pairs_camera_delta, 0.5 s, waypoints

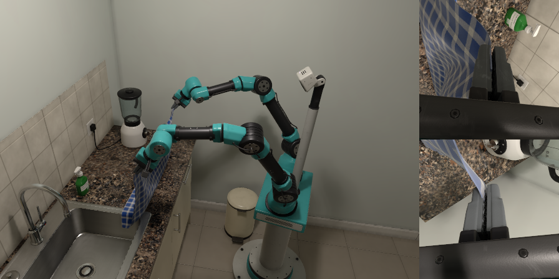R -211 -194 1902, -64 58 50, -75 -61 -26, 2. L -314 132 1405, -62 60 51, -77 -59 -23, 2. Camera 2135, 5 -83 -55

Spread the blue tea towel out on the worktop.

R: position x=+83 y=+87 z=+40 rotation rx=-2.5 ry=+8.3 rz=-12.9 grip=-2 | L: position x=+84 y=+87 z=+40 rotation rx=-2.2 ry=+7.6 rz=-11.8 grip=-2
